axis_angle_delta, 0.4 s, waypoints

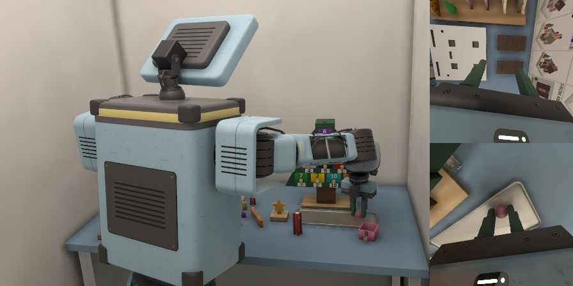R 566 -330 20, 0 0 -100, -9 -100 0, 26. L 346 234 192, -5 31 -95, 99 14 -1, 62. Base. Camera -931 -794 765, 78 55 -28, 56 -83 -8

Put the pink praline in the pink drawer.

right position: -0.1 -0.1 4.3; rotation: 0.01 0.06 -1.00 1.5; gripper: 2.3
left position: 0.0 0.0 0.0
base: 0.0 0.0 0.0
